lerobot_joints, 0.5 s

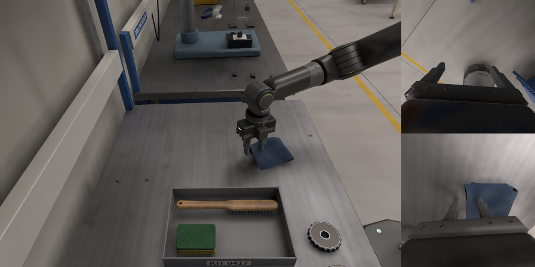R joints 18 50 58 48 -86 94, 463 -607 928, 0 0 -100, -92 39 0, 41. L joints 44 9 54 10 -97 5, 641 233 950, 0 0 -100, 0 -100 0, 110. Torso joints 879. Camera 1010 -242 1547, -50 -57 -65, -72 69 -5
{"right_j1.pos": 17.6, "right_j2.pos": 49.7, "right_j3.pos": 58.5, "right_j4.pos": 47.8, "right_j5.pos": -85.7, "right_j6.pos": 93.8, "right_grip.pos": 37, "left_j1.pos": 43.8, "left_j2.pos": 8.5, "left_j3.pos": 54.1, "left_j4.pos": 10.2, "left_j5.pos": -96.7, "left_j6.pos": 5.3, "left_grip.pos": 100, "t1.pos": 879.4}

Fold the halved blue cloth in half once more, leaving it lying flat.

{"right_j1.pos": 18.3, "right_j2.pos": 48.5, "right_j3.pos": 55.3, "right_j4.pos": 46.6, "right_j5.pos": -84.4, "right_j6.pos": 91.6, "right_grip.pos": 33, "left_j1.pos": 43.9, "left_j2.pos": 8.5, "left_j3.pos": 53.9, "left_j4.pos": 10.1, "left_j5.pos": -96.7, "left_j6.pos": 5.4, "left_grip.pos": 100, "t1.pos": 879.4}
